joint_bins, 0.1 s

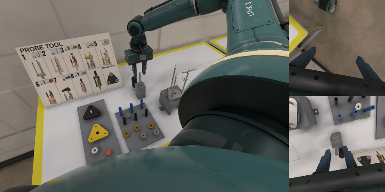R joints -56 122 34 95 107 -64 44, 457 -391 966, 0 0 -100, 33 94 0, 33. L joints 87 96 -94 136 -95 85 -123, 278 361 982, 0 -1 -100, -29 96 -1, 110. Torso joints 444. Base. Head -45 49. Camera 85 -55 1370, 47 -47 -75, -70 -71 0

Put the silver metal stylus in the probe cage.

128 129 127 128 129 129 128 77 128 128 128 128 128 128 128 255 128 128 128 128 128 128
